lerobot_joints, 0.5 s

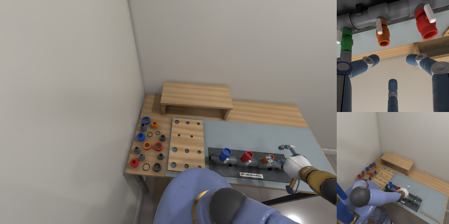R joints 129 42 61 136 39 13 -163, 308 -306 209, 70 0 -71, 49 73 48, 54, tips 0 -35 147, 30 17 147, -30 17 146. Torso joints 585. Base. Camera 14 158 843, 61 6 -79, 10 -100 0
{"j1.pos": 129.5, "j2.pos": 41.7, "j3.pos": 60.6, "j4.pos": 136.2, "j5.pos": 38.8, "j6.pos": 13.4, "j7.pos": -163.4, "grip.pos": 38, "thumb_x.pos": 0.0, "thumb_y.pos": -35.2, "thumb_z.pos": 146.6, "index_x.pos": 30.5, "index_y.pos": 17.4, "index_z.pos": 146.8, "middle_x.pos": -30.1, "middle_y.pos": 17.5, "middle_z.pos": 146.5, "t1.pos": 584.9, "forward.pos": 0.0, "left.pos": 0.0, "turn_left.pos": 0.0}

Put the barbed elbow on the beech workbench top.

{"j1.pos": 145.6, "j2.pos": 81.3, "j3.pos": 63.7, "j4.pos": 116.9, "j5.pos": 17.5, "j6.pos": 31.2, "j7.pos": -163.2, "grip.pos": 38, "thumb_x.pos": 0.0, "thumb_y.pos": -34.6, "thumb_z.pos": 146.6, "index_x.pos": 30.5, "index_y.pos": 17.4, "index_z.pos": 146.8, "middle_x.pos": -30.1, "middle_y.pos": 17.5, "middle_z.pos": 146.4, "t1.pos": 584.6, "forward.pos": 0.0, "left.pos": 0.2, "turn_left.pos": 0.0}
